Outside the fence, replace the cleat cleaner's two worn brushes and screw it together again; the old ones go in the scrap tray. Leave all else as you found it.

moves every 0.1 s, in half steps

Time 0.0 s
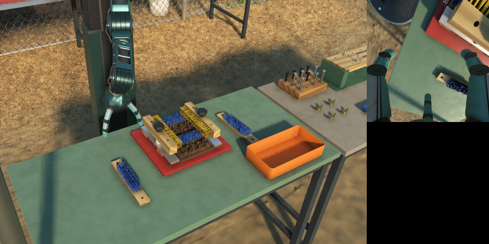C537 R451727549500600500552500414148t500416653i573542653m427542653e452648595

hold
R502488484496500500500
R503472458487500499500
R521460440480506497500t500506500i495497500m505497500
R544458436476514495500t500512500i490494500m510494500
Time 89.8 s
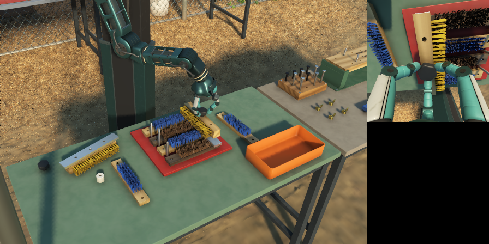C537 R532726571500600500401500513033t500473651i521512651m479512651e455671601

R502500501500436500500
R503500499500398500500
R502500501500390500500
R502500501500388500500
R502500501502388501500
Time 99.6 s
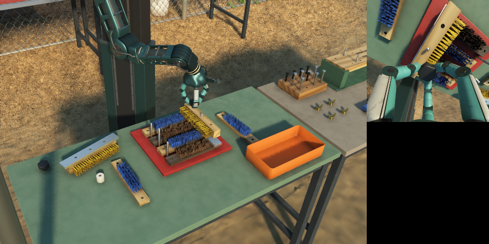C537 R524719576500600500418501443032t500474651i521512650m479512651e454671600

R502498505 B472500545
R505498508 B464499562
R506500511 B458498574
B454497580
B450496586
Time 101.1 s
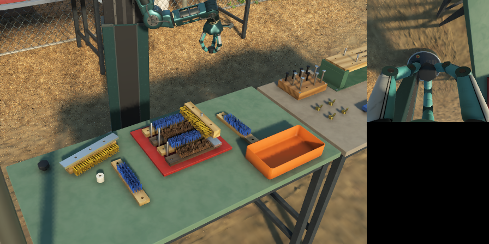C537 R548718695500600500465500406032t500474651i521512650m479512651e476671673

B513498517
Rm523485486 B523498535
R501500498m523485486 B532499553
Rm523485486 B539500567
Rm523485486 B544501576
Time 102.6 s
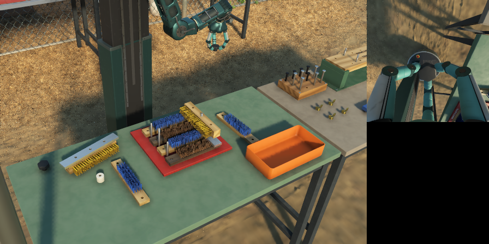C537 R554719702500600501517501401032t500474651i521512650m479512651e502671648

Rm523485486
Rm523485486
Rm523485486
Rm523485486
Rm523485486
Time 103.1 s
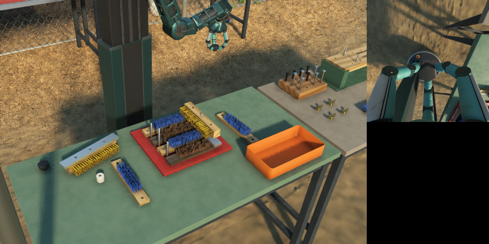C537 R553719702500600500517500401032t500474651i521512650m479512651e502671648

Rm523485486
Rm523485486
Rm523485486
Rm523485486
R508506486500506500500m523484486 B500500500
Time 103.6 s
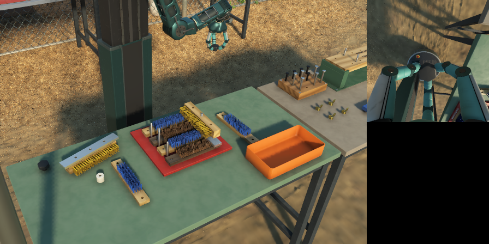C537 R553719702500600500517500401032t500474651i521512650m479512651e502671647

R521516463500516500500m523484486
R532526439500526500500m523484486
R542532426500532500500m523484486
R545534417500536500500m523484486
R546536415498536499500m523484486
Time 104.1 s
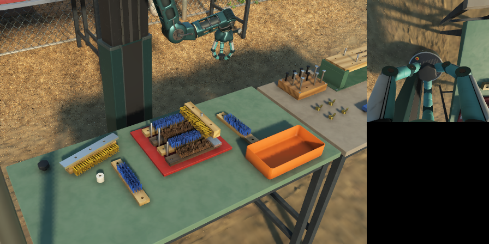C537 R562725686500600501493501400032t500474651i521512650m479512651e501672641

R548536416498536499500m523484486
R548536416498536499500m523484486
R548536416499538497500m523484486
R545536417499538497500m523484486
R545536417500536500500m523484486
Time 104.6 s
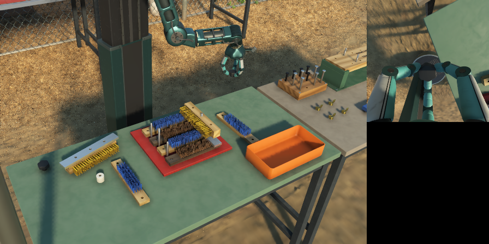C537 R575735663500600500460500408032t500474651i521512650m479512651e503672635

R548536416500536500500m523484486
R548536416498536499500m523484486
R547536417498536499500m523484486
R542538424498534499500m523484486
R535540438499528497500m523484486
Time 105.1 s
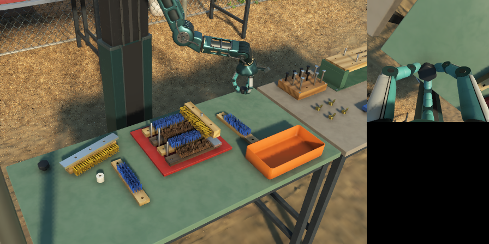C537 R587745641499600500432500426032t500474651i521512650m479512651e512669630

R522536459499518497500m523484486
R509528482m523484486
R501520496t500510496i488493495m512492494
R499510502t500499500i499500500m501500500
R499504502i501500500m499500500
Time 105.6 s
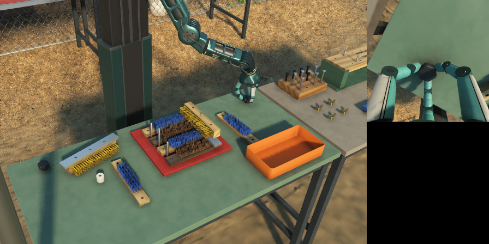C537 R590752636500600500426500432034t500473651i521512651m479512651e517666628

Rt500499500i501501500m499501500
Rt500499500i501501500m499501500
Rt500498500i501501500m499501500
hold
R500482500
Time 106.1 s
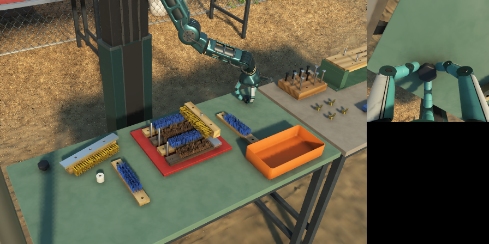C537 R590752636500600500427500432039t500470651i524514651m477513651e517666628

R500450500i502501500m498501500
R498418499t500499501i503502501m497502501
R496398499500502500500t500498501i503502501m496502501
R485402483499510502500t500493501i507504501m493504501
R465422458499522502500t500488501i511506501m489506501
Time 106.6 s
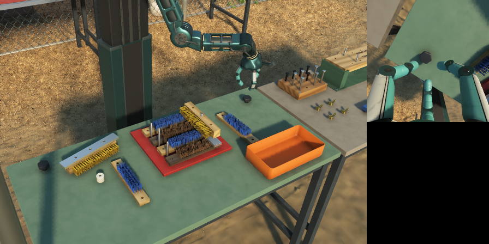C537 R588730634501600499423500436050t500466652i529517652m471517652e509670628

R444450435499534502500t500484500i515508500m486508500
R431476424502542501500t500483500i516509500m484509500
R425490417502546501500t500485500i514508500m486508500
R424496415499546502500m490506500
R426496415497546501500i505503500
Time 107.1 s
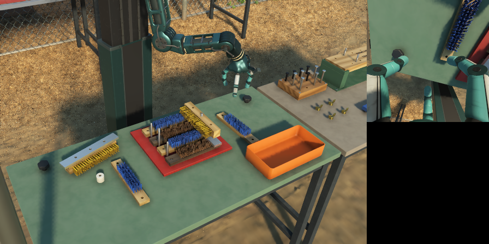C537 R569724613500600500405501470094t500444653i548528652m452528653e491675627

R427498416499546502500
R427498416499546502500
R426496415499546502500
R426496415497546501500
R426496415497546501500
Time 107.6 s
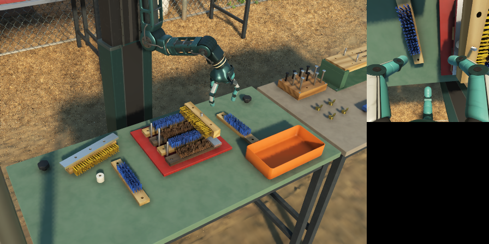C537 R550723590500600500401500512096t500443653i549528652m451528653e479676629

R426498415499546502500
R426498415499546502500
R435508425499540502500
R451522443497530501500
R471526465497518501500
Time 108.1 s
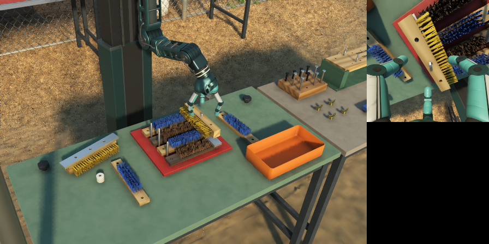C537 R534725573500600500410500544096t500443653i549528652m451528653e477676631

R486514486
R497504497
hold
hold
hold
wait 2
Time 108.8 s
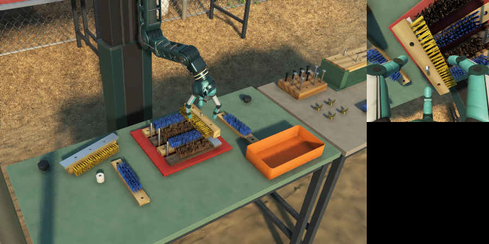C537 R532727571500600500412500547096t500443653i549528652m451528653e477676631

R502512501
R502524501
R500530500
R500528500t500502500i497498500m502499500
R500526500t500508500i492496500m507496500
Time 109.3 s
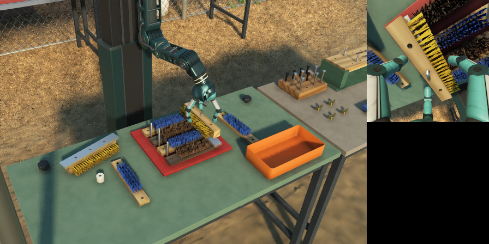C537 R532732571500600500412500547096t500444653i549528652m451528653e477676632

R500520500t500511500i489494500m510494500
R500512500t500502500i499499500m501499500
Rt500500499i496498500m503498500
Rt500503499i490494499m507496499
Rt500509499i486492498m513493498
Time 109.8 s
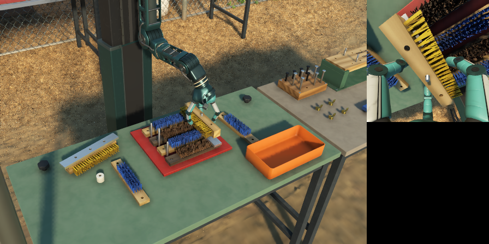C537 R532735571500600500412500547083t500450652i544525652m458525653e477676632

Rt500508499i486492498
Rt500512498i482489496m514492497
Ri481489497
hold
Ri481489497
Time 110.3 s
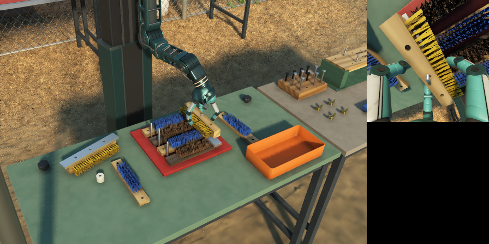C537 R533735571500600500412500547075t500457652i544526653m463521652e477676632

R500494500t500507499
R500484500
R500464500499500502500
R500444500
R501436498
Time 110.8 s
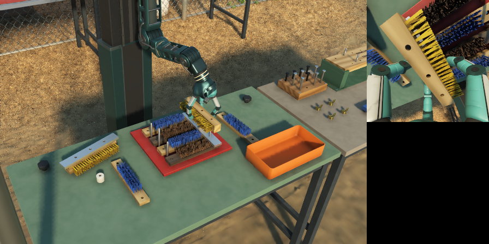C537 R533727571499600499412500547074t500457652i545526653m464521651e477676631

R500440500
R500464500
R500486500
hold
hold
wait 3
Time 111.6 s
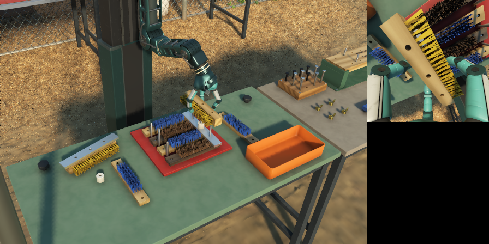C537 R533720571499600499412499547074t500457652i545526653m464521651e478676630

R526496516500494500500
R553494534500488500500
R574494546500482500500
R586496555499478502500
R591498559499478502500
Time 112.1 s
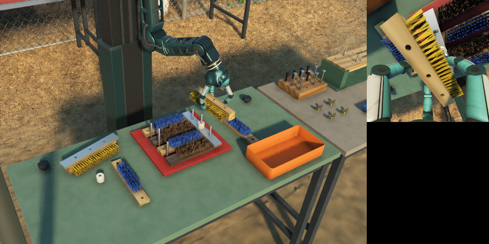C537 R547720580498600499407499536074t500458652i545526653m464521651e481676627

R591498559500478500500
R590498556501478498500
R589498558501478498500
R589498558500478500500
R591498559500478500500
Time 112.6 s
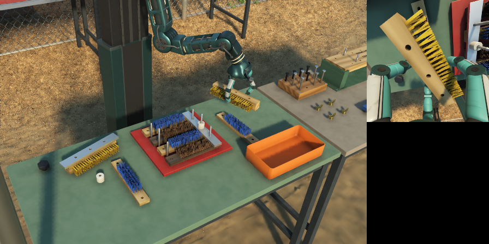C537 R571720596498600498401498516074t500458652i545526653m464521651e495674624

R592500557500478500500
R586508555500478500500
R572534547501482498500
R553562535501486498500
R528588517
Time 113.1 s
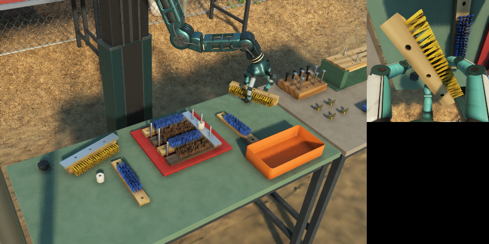C537 R591725608498600498400498499074t500458652i545526653m464521651e511669624

R509598504
R496598499
R497584497499500497500
R497560497
R499534497m509495498
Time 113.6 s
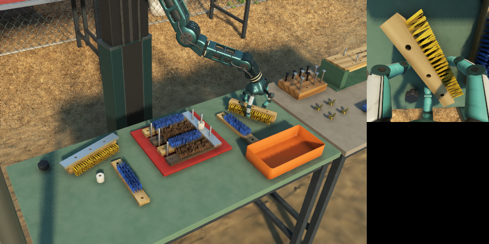C537 R593750610498600497400498497074t500458652i545526653m464521651e516666623

R497516497t500501500i486492498m504498500
Rt500493501i496498500m495503501
R497500497t500487501i503502500m488507501
Rt500487501i504502500m487507501
Rt500490500m489507500
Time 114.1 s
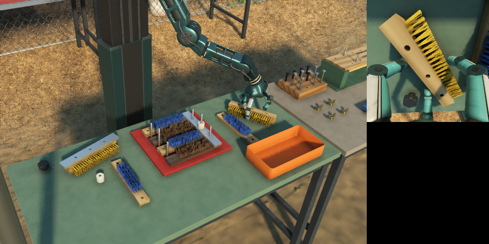C537 R593751609499600497400499497086t500449653i546527653m457525653e517666622

Rt500497500m496503500
R500496500m499500500
R498470499
R498440499
R498416499
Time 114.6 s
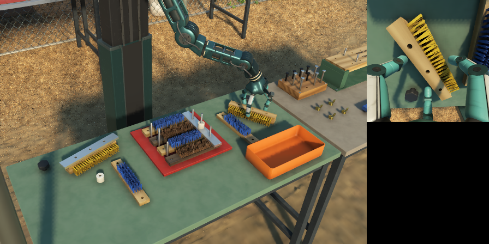C537 R593747609499600497400499497097t500443653i549528653m450529653e514668623

R494404498
R475410486502506501500
R455426472502512501500t500502500i498499500m502499500
R433454457502518501500t500508500i493496500m507496500
R420480447502520501500t500511500i490494500m510494500
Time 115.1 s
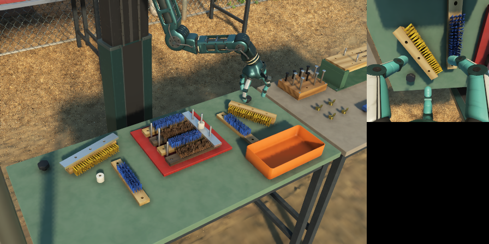C537 R584725604499600498400499505092t500446653i547527653m453527653e503672623

R413494443502522501500t500511500i490494500m510494500
R411496442500522500500t500511500i490494500m510494500
R412496444500522500500t500512500i489494500m511494500
R414496445500522500500t500513500i489494500m511494500
R414496445499522502500t500512500i490494500m511494500
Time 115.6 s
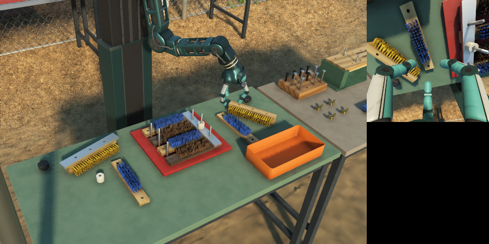C537 R561723589500600499403500525056t500464653i531518653m468518653e487676625

R412496444499522502500t500505499i495497499m506497499
R412496444500522500500t500502500i498499500m502499500
R414500445500520500500t500502499i497499499m503499499
R423522451502518501500t500507499i493496498m507496498
R436546460500516500500t500502499i498499499m502499499
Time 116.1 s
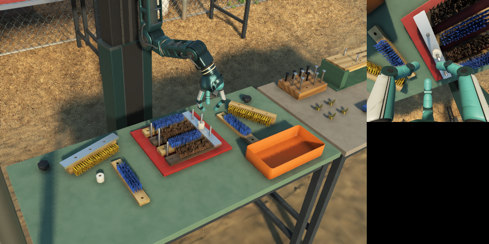C537 R538724574500600501410500543039t500472652i524514652m476514652e478676630

R462560477500510500500t500505499i494496498m506496498
R485560490499504502500t500497501i502501501m498501501
R499538497
hold
Ri502501501m498501501
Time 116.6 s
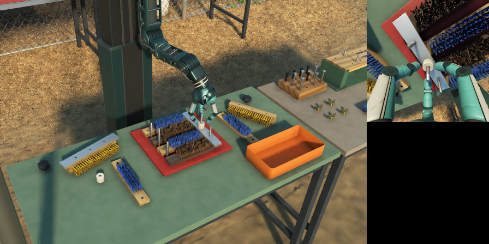C537 R533735571500600501412500547038t500472653i523513652m477513652e477676631

hold
hold
R500500500
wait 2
R500518500
R498534499t500503500i497499500m503498500
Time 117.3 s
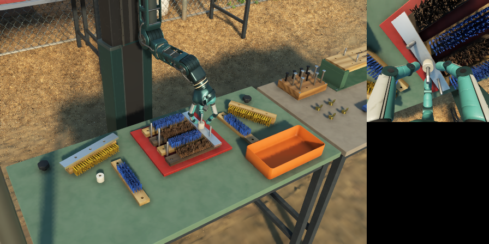C537 R533737571500600500412500547039t500472653i524514653m476514653e477676631

R500536500t500509500i493496500m508496500
R500528500t500502499i498499499m503499499
R500518500t500505498i493496497m507496497
Rt500504500i497498500m503498500
Rt500503501
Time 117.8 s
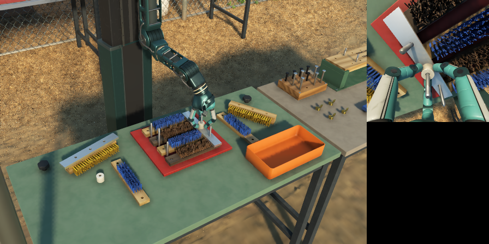C537 R533743571500600500412500547025t500479652i519511652m482510652e477676631

Rt500499500i501500500m499500500
R500496500t500501498i495497497m505497497
R500474500t500505497i491495495m509495495
R500450500t500507497
R500434500
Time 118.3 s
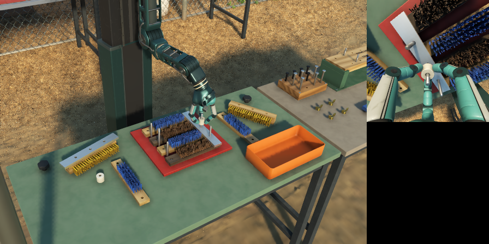C537 R533736571500600500412500547024t500479651i517510651m483510651e477676631

R500428500
R500432500500500500500
R500442500
R500466500
hold
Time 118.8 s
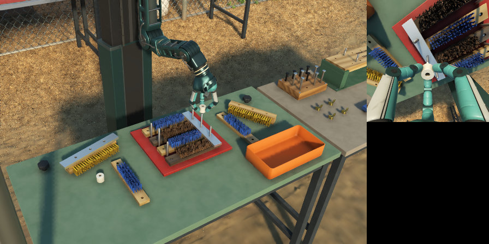C537 R533722571500600500412500547024t500479651i517510651m483510651e477676631

hold
R500500500
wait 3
R508500529500484500500
R517498560500466500500
R521498583500452500500
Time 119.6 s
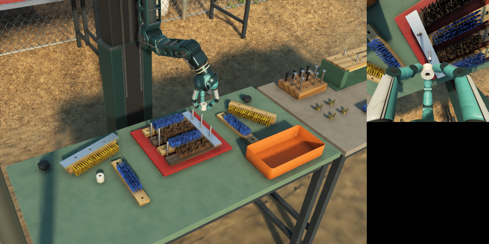C537 R534722575500600500408500540024t500479651i517510651m483510651e476676633

R524498593500446500500
R526498598501444498500
R526498598503444499500
R526498598502444501500
R526502594500446500500
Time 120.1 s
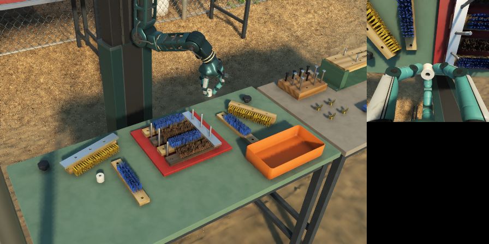C537 R541721603500600499401500486024t500479651i517510651m483510651e469676636

R524526587503450499500
R519556572503458499500
R511586543503476499500
R505602515
R501604503
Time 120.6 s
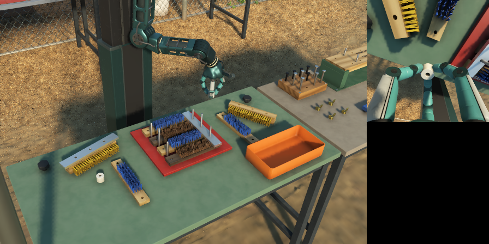C537 R545738618500600500409500458024t500479651i517510651m483510651e468676634

R500592500501500498500
R498564499
R501536498t500504498i494497497m506496497
R501516498t500501499i498499499m502499499
R500506500500500500500t500499500i501500500m499500500
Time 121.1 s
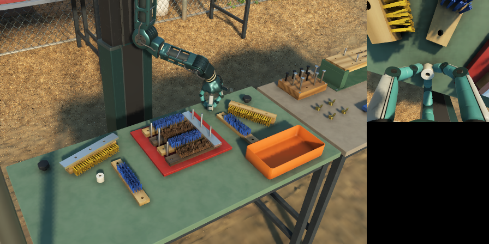C537 R545753618500600500409500458024t500479651i518510651m483510651e470676634

Rt500499500i501501500m499501500
Rt500498500i502501500m498501500
Rt500498500i502501500m498501500
Rt500498500i502501500m498501500
R500496500t500498500i502501500m497502500
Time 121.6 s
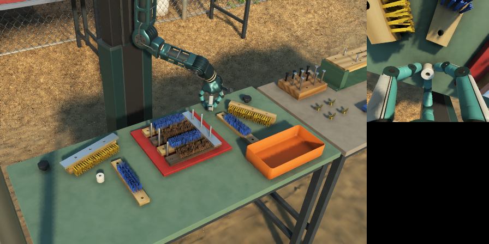C537 R545753618500600500409500458031t500475651i520512651m480511652e470676634

R498472499t500498501i503501501m497502501
R498442499t500498501m497502501
R500418500i502501501
R501406498
R498404489499506502500t500499500
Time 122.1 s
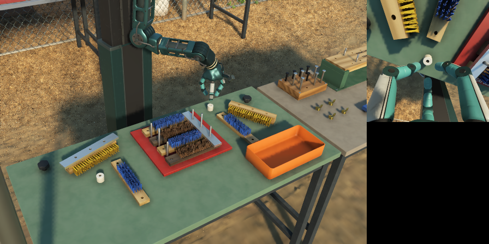C537 R545737617501600500409501457036t500473652i523513652m477513652e468676635

R493412474499516502500t500497500i503502500m497502500
R488440448500532500500t500492500i508504500m492504500
R482468424502544501500t500487500i512507500m488507500
R480488413500550500500
R481498411499550502500
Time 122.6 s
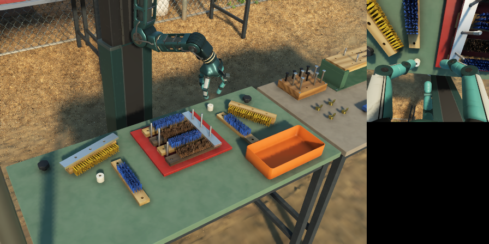C537 R541723603501600501401501487060t500462652i533519652m467519653e469676636

R480502413499550502500i502501500m498501500
R480500413497552501500
R480504413497552501500
R481510416498550499500
R483536429500542500500
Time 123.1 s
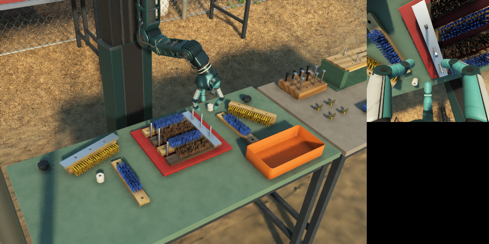C537 R536725577501600501407501537064t500460652i535520652m465520653e475676633

R489562446499530502500
R494572472497516501500
R497564490
R499538502
hold
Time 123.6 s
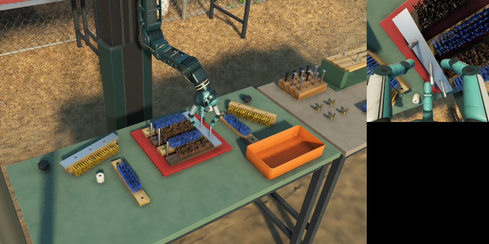C537 R534739572500600500412500547064t500460652i535520652m465520653e477676631

hold
R500500500
hold
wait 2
R500514500
R500528500500502500500
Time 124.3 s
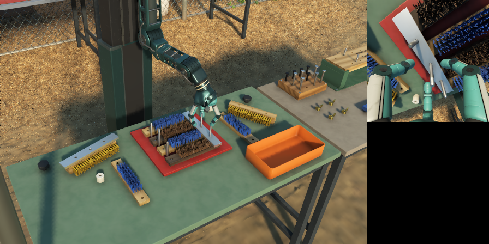C537 R534740572500600500412500547064t500460652i535520652m465520653e477676631

R501532498
R501530498t500503500i498499500m503499500
R500526500t500508500i493496500m507496500
R499522502t500501500i498499500m502499500
Rt500506499i491495498m508495498
